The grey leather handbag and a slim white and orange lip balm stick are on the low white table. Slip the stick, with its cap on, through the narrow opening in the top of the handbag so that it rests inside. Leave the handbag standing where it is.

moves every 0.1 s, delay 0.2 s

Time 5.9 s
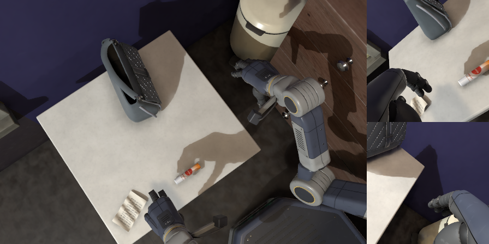C578 R547748325500600500442500582096t515488623i521606624m504606625r487607622l472604602e588754261 L493759245500600500558500418062t515492625i524416626m506414625r490460566l479461560e529774193

L505505513t500490500i500505500m500507500
L505505513t500498500i500505500m500505500
L505505513t500497500m500503500
L505505513i500503499
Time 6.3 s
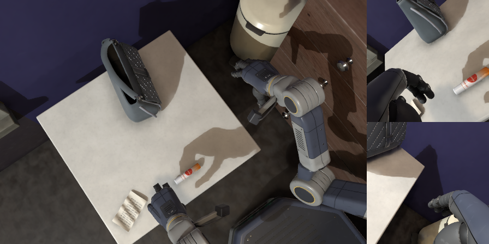C578 R547748325500600500442500582096t515488623i521606624m504606625r487607622l472604602e588754261 L495762251500600500558500418041t515481625i524425626m506425625r490460566l479461560e531774194

L505505513t500490498i499506499m500505499r500500497l500500498
L505505512t500498500i500501500m500501500r500500499l500499500
L505505512t500501500i500498500l500500501
L505505512r500500501l500500501
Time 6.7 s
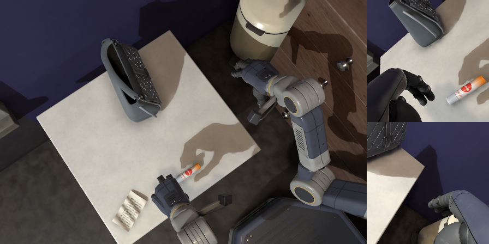C578 R547748325500600500442500582096t515488623i521606624m504606625r487607622l472604602e588754261 L497764257500600500558500418030t515475624i523431625m506429625r490460565l479461558e532774194

L504504512
L504504511
L505503510
L504503509
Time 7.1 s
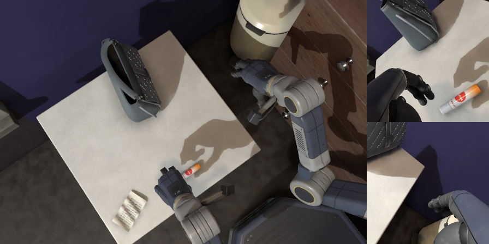C578 R547748325500600500442500582096t515488623i521606624m504606625r487607622l472604602e588754261 L499767263500600500558500418036t515479624i524427625m506428625r490460566l479461560e532774196

L503503508
L502503506
L502501503
L501500501
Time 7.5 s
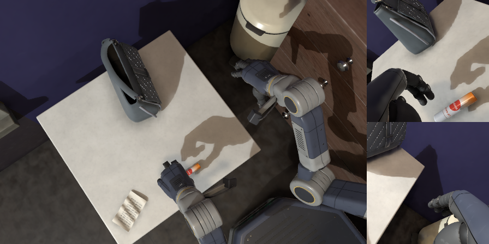C578 R547748325500600500442500582096t515488623i521606624m504606625r487607622l472604602e588754261 L500768266500600500558500418036t515479624i524427625m506428625r490460566l479461560e533774196

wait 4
L501499499
hold
hold
hold
